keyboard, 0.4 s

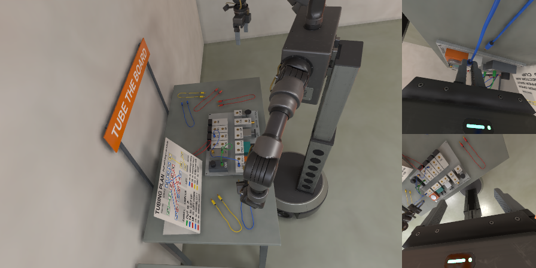R 93 681 1169, 0 100 0, 42 0 91, 110. L 34 1154 600, -1 65 76, -100 0 -2, 12. Base. Camera 2083, -14 77 62, 98 18 0

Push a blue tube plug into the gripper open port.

L> a6 r62 w42 k16 q2 l8 x12
